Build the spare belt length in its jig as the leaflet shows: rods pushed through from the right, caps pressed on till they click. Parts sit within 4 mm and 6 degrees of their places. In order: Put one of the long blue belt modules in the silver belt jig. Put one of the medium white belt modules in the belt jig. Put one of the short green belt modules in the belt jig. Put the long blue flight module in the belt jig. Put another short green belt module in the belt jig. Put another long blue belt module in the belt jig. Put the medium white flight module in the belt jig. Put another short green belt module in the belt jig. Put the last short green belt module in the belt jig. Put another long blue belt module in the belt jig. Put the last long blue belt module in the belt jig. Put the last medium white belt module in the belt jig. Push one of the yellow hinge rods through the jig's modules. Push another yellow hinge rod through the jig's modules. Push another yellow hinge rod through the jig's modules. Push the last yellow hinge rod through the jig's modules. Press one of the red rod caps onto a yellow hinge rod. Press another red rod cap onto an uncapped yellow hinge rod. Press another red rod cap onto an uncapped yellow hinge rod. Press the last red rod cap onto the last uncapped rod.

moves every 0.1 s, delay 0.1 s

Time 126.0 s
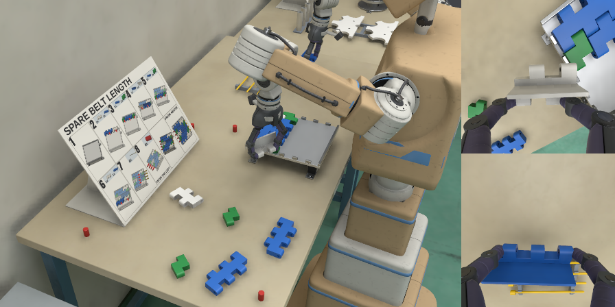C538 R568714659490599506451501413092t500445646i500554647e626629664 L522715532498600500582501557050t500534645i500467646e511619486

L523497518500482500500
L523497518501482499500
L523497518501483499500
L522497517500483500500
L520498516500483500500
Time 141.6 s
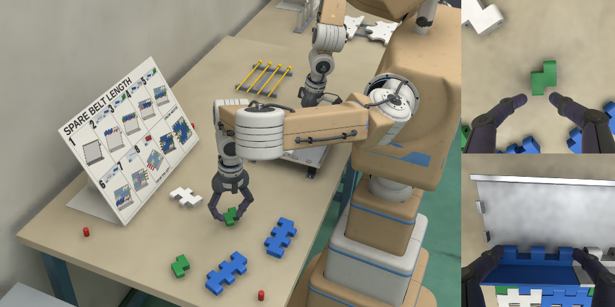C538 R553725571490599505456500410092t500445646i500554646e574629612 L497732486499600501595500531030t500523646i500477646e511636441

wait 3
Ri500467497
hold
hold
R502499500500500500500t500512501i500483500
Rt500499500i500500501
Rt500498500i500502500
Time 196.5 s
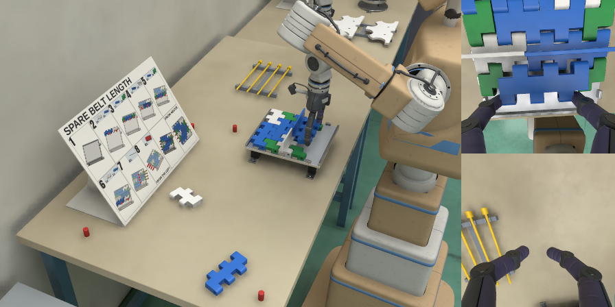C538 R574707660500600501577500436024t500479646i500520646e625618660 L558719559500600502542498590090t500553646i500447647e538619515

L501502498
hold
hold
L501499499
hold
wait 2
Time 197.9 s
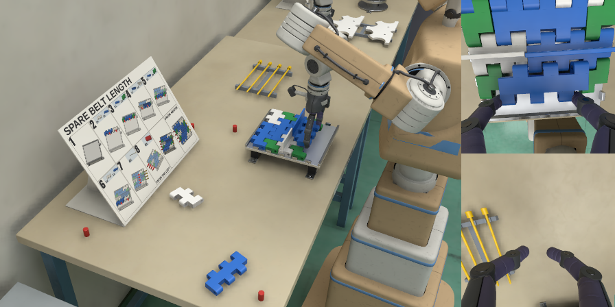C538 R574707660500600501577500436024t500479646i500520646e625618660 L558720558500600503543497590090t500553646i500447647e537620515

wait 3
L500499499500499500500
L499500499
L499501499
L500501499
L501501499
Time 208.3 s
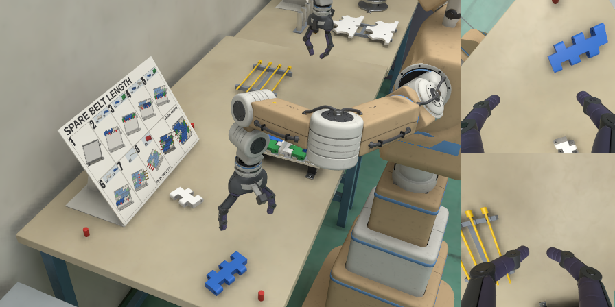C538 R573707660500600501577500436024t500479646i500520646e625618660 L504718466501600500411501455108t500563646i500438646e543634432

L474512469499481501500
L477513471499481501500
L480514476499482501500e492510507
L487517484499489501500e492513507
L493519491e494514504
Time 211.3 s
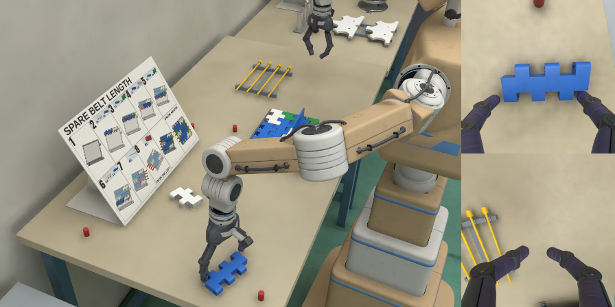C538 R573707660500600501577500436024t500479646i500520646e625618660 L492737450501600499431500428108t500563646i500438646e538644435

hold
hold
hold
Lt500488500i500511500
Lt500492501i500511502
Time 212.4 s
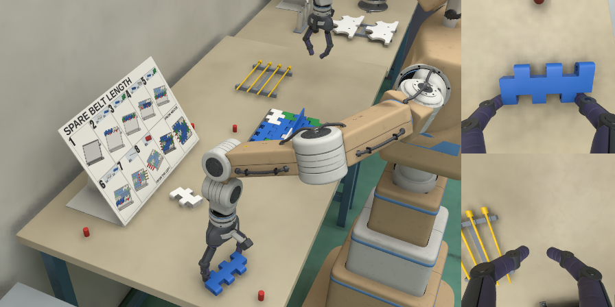C538 R573707660500600501577500436024t500479646i500520646e625619660 L492738450501600499431500428091t500556647i500448647e538645435

hold
Lt500467496
Lt500469497i500545492
L502492500t500472498i500541494
L502480500t500474499i500538495
L505470502500503500500t500476499i500535496
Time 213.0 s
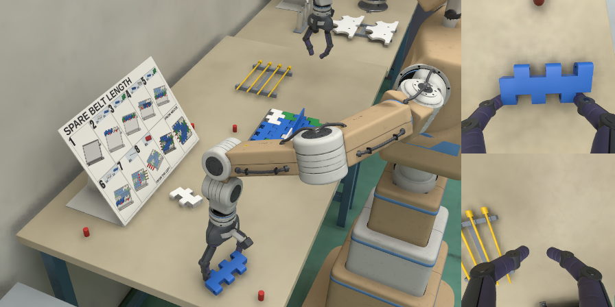C538 R573707660500600501577500437024t500479646i500520646e625619660 L492737450501600499431500428091t500555646i500448647e538645435

L510467508500507500500t500477499i500534496
L515470512500511500500i500532497
L518477515500515499500t500478499
L520483517500518499500
L521487519500519499500
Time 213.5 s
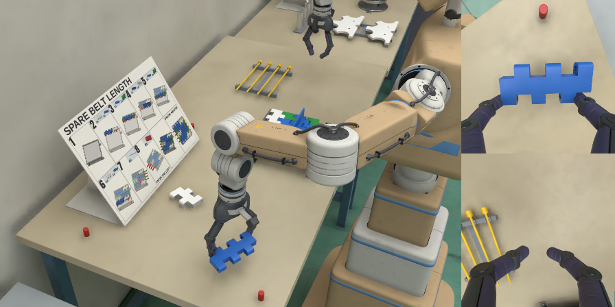C538 R573707660500600501577500436024t500479646i500520646e625619660 L497723455500600499419500441091t500555646i500448647e542642431

L522487520500519500500t500476499i500533496
L522487520500519500500
L522488520500519499500
L521491519500519499500
L519494518500519499500
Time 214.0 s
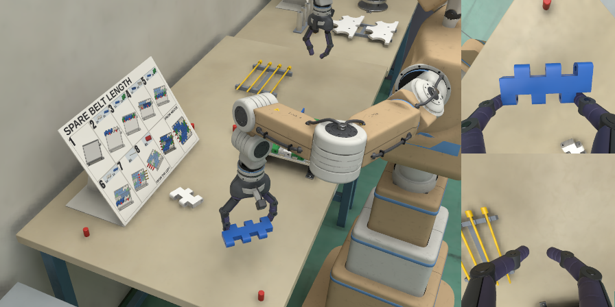C538 R573707660500600501577500436024t500479646i500520646e625619660 L508717465500600499404500472091t500555646i500448647e544639429

L517495517500519499500e497491505
L515495516500519500500t500477500i500532497e496491507
L515496517500519500500e495492507
L515496518501519500500
L515497518501519499500
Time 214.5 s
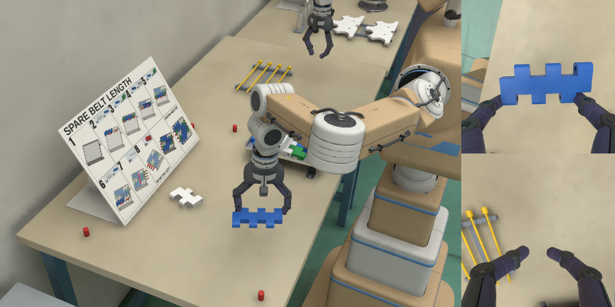C538 R573707660500600501577500436024t500479646i500520646e625619660 L514716473499600498400500503091t500555646i500448647e543635431

L515498518500519499500
L515498518500519500500
L516498518500519500500
L517497518500519500500
L516497517500519500500
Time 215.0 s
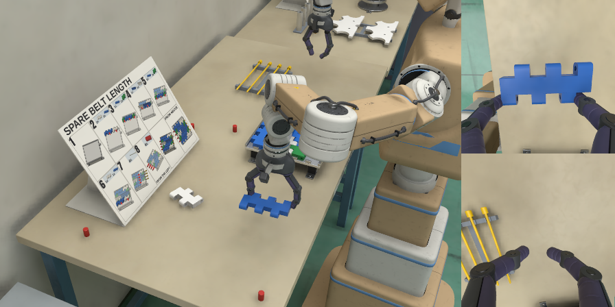C538 R573707660500600501577500436024t500479646i500520646e625619660 L522716484499600498408500539091t500555646i500448647e540632436

L516497518501519500500
L516497519501519499500
L515497519500519499500e491489518
L515497518500519500500e492488519
L515498516500519500500
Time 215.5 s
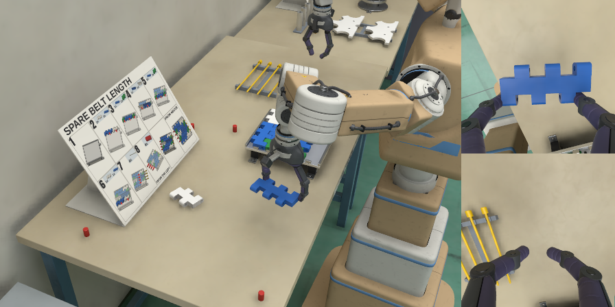C538 R573707660500600501577500436024t500479646i500520646e625619660 L530715493499600499427500568091t500555646i500448647e536628443

L516498516501519500500
L515499515501519499500
L515498514500518499500
L515497516500519500500
L516497518500519500500
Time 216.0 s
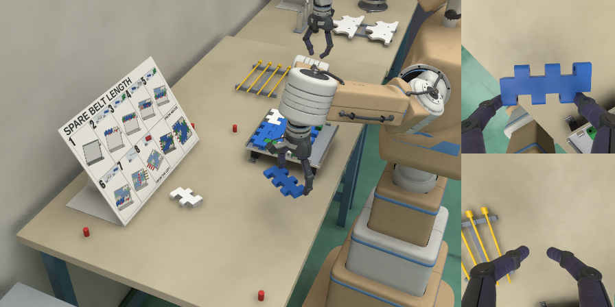C538 R573707660500600501577500436024t500479646i500520646e625619660 L537715502499600499454501589091t500555646i500448647e533624452

L517497518500519500500
L517497517500519500500
L516497517501519500500e497490525
L515498517501519499500e503478529
L515498517500519500500e509469534
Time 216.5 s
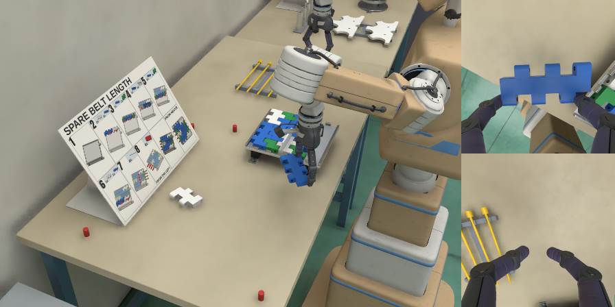C538 R573707660500600501577500437024t500479646i500520646e625618660 L545714511499600500487500599091t500555646i500448647e530620465

L515497521500518500500e507479535
L519497529501518500500
L522498538501517500500
L524498544500517500500
L523497546500517499500
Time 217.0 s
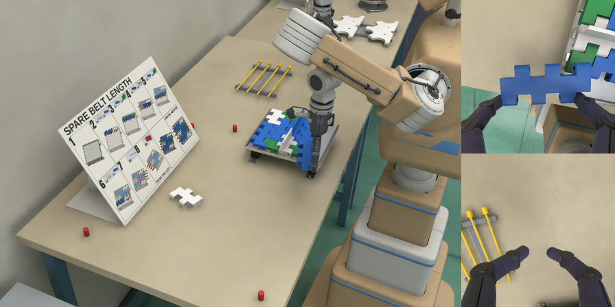C538 R573707660500600501577500437024t500479646i500520646e625618660 L554714526498600500520501598091t500555646i500448647e533611486

L521498544501517499500e512500544
L516503536501514500500e511504537
L510510522501508500500e505510526
L505513511e500512516
L502510504
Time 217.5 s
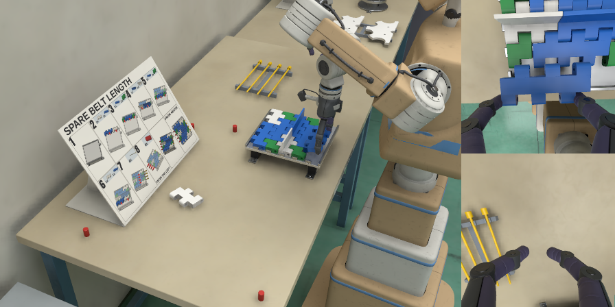C538 R574707661500600501577500436024t500479646i500520646e625618660 L563716545499600499541501591091t500555646i500448647e538612509

L502505500
L501502499
hold
hold
hold
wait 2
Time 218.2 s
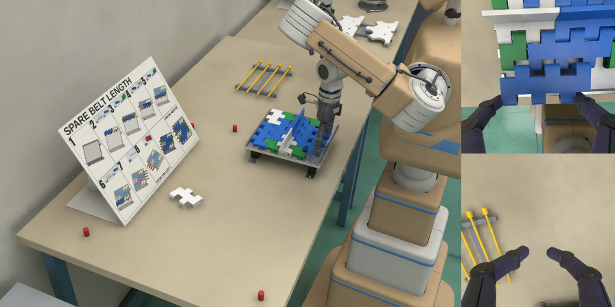C538 R574707660500600501577500436024t500479646i500520646e625618660 L563719546499600500541500591091t500555646i500448647e538615511

L500499497
hold
hold
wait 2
L499500499
L499501499
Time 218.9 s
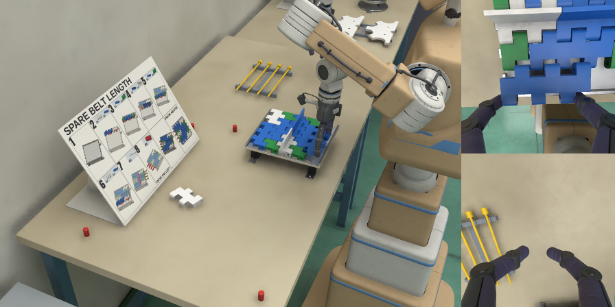C538 R574707660500600501577500436024t500479646i500520646e625618660 L563719545499600500541500591091t500555646i500448647e538615511

hold
L500500499
hold
hold
L501499499
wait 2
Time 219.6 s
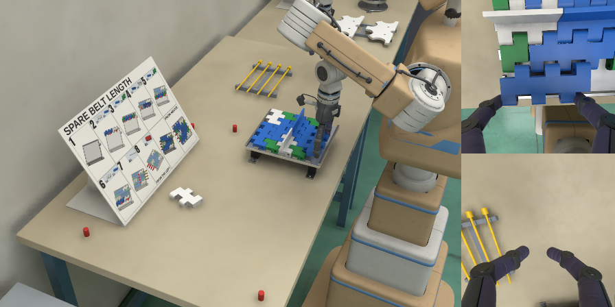C538 R574707660500600501577500436024t500479646i500520646e625618660 L562720545499600500541500591091t500555646i500448647e537615511

hold
L500500499
L500500499500501500500
L500501499
L500503498
L500504498
L500503499
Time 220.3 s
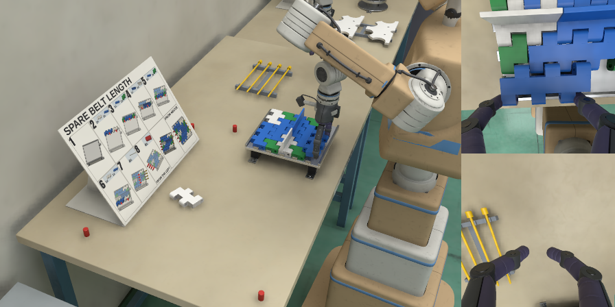C538 R574707660500600501577500436024t500479646i500520646e625618660 L562721546499600500542500591091t500555646i500448647e537616512

L500502499
L500501498
L501501498
L501501498
L501501498
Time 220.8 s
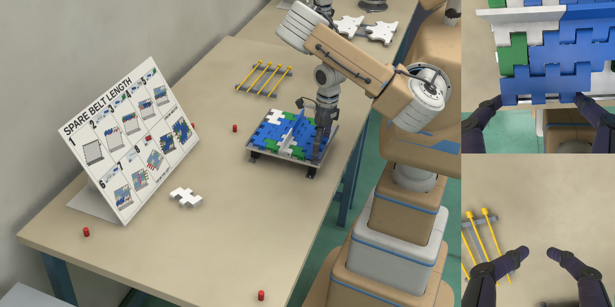C538 R574707660500600501577500437024t500479646i500520646e625618660 L562723545499600500542500591091t500555646i500448647e537618512

hold
hold
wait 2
L501500498
L501501499
L501502499
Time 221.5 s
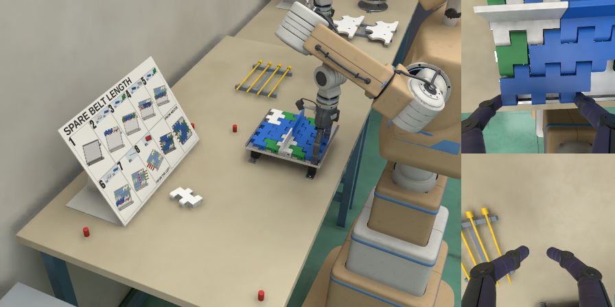C538 R574707660500600501577500436024t500479646i500520646e625618660 L562724545499600500542500591091t500555646i500448647e536618512

L501502499
L500502498
L500502499
L500501499
L500501499
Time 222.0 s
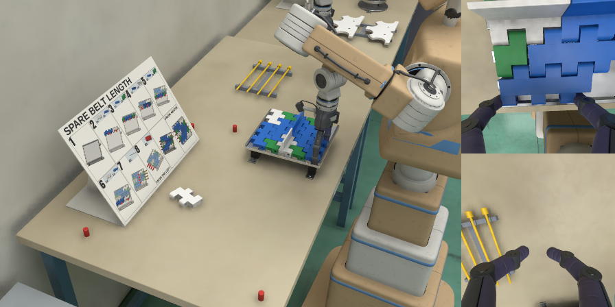C538 R574707660500600501577500436024t500479646i500520646e625618660 L562725545499600500542500591091t500555646i500448647e536620513

hold
L501500500
hold
hold
L500499498
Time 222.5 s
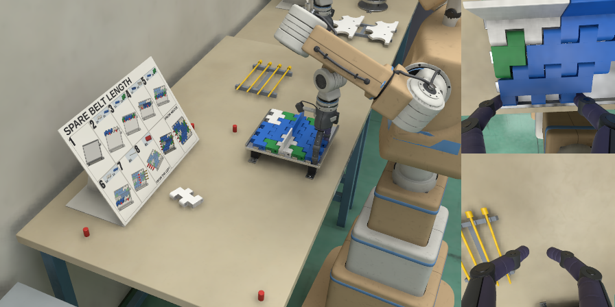C538 R574707660500600501577500436024t500479646i500520646e625618660 L562726546499600500542500591091t500555646i500448647e536620513

hold
hold
L500499498
hold
L501499498
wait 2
Lt500479500i500529498
Lt500491500i500513500
Lt500501500i500499500
Lt500503500i500498500
Lt500504500i500496500
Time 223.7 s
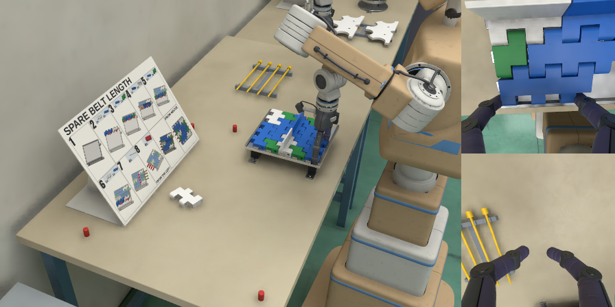C538 R574707660500600501577500437024t500479646i500520646e625618660 L562726545499600500542500591093t500556646i500447647e536620513

Lt500505500i500494500
Li500494500
Lt500503500i500496500
Li500499500
hold
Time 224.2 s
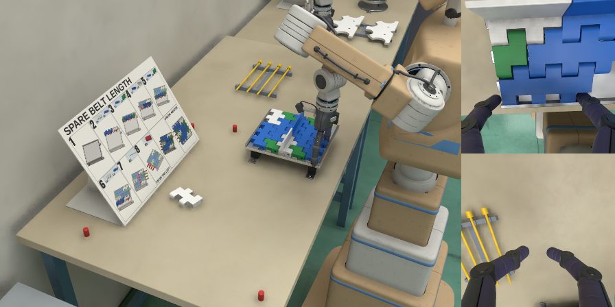C538 R573707660500600501577500436024t500479646i500520646e625618660 L562726545499600500542500591106t500562646i500440647e536620513

hold
Lt500499500
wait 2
L500498498t500499500
L500496498t500498499
L500495498
L500495499t500499500
L501495499t500501501
